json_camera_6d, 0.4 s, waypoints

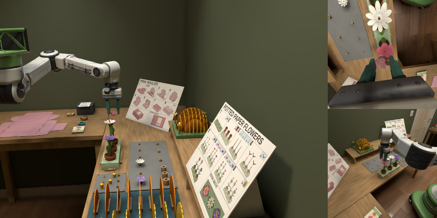R -263 14 1535, 1 96 29, -100 4 -9, 39. Base. Camera 1445, -1 -96 -29
{"arm": {"position": [-0.263, 0.014, 1.535], "rotation": [0.094, 0.289, -0.953, -0.996, 0.037, -0.087], "gripper": 0.039}, "base": [0.000, 0.000, 0.000]}

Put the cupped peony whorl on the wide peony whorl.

{"arm": {"position": [-0.275, 0.025, 1.524], "rotation": [0.068, 0.289, -0.955, -0.998, 0.030, -0.062], "gripper": 0.038}, "base": [0.000, 0.000, 0.000]}
